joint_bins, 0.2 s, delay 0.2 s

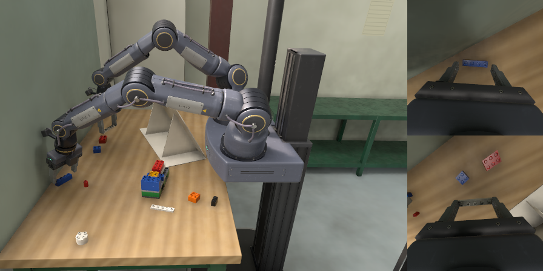R joints -24 66 -40 68 19 56 16, 602 -167 917, 0 0 -100, -39 -92 0, 79. L joints -3 79 2 45 -19 43 -19, 708 93 839, 25 -16 -96, -53 -85 0, 76. Torso joints 592. Base. Camera 272 997 1439, -7 -90 -43, -100 6 4

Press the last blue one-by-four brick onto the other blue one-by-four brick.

128 128 128 128 128 128 128 160 129 133 128 122 128 128 127 177 128 128 128 128
